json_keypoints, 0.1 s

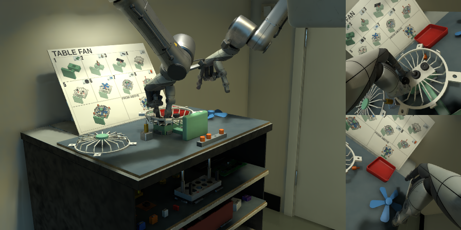R 664 -261 113, 0 0 -100, 99 13 0, 74, tips 9 -10 133, 17 112 134, 6 47 80, -11 43 71. L 623 2 65, 1 1 -100, -100 -1 -1, 15, tips 15 -28 134, 16 -71 135, 7 -48 70, -11 -45 62. Camera -245 675 346, 75 -62 -25, -64 -77 -2
{"right": {"points": [663.6, -261.1, 232.6, 617.1, -266.7, 112.6, 709.9, -254.6, 112.6], "thumb": [8.8, -10.2, 132.6], "index": [16.6, 112.4, 134.2], "middle": [6.3, 46.7, 79.7], "ring": [-10.8, 43.5, 71.3]}, "left": {"points": [622.0, 1.3, 184.6, 605.2, 2.3, 64.5, 640.4, 2.6, 64.8], "thumb": [14.9, -28.1, 133.7], "index": [16.3, -70.9, 135.3], "middle": [7.2, -48.1, 70.0], "ring": [-11.4, -45.3, 61.8]}}

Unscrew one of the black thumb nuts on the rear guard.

{"right": {"points": [663.9, -261.5, 232.5, 617.4, -267.2, 112.5, 710.2, -255.1, 112.5], "index": [16.6, 112.5, 134.5], "middle": [6.3, 46.7, 79.8], "ring": [-10.8, 43.7, 70.6]}, "left": {"points": [623.0, 2.4, 182.7, 607.7, 11.0, 62.7, 637.9, -6.1, 62.6], "thumb": [15.2, -28.3, 134.0], "index": [15.9, -72.3, 135.2], "middle": [7.2, -47.1, 77.0], "ring": [-10.4, -43.3, 68.8]}}
